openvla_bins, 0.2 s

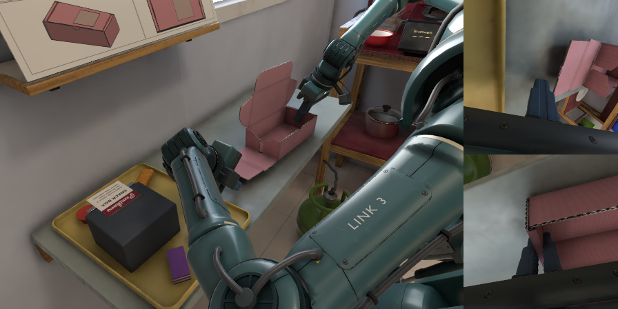R 200 -111 911, -33 66 67, -62 39 -68, 9. L 8 66 684, 40 35 85, 48 -87 13, 0. Base. Camera 475, -2 -82 -58

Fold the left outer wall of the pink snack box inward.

128 128 128 128 128 128 10 130 128 131 131 130 126 0 128 128 128
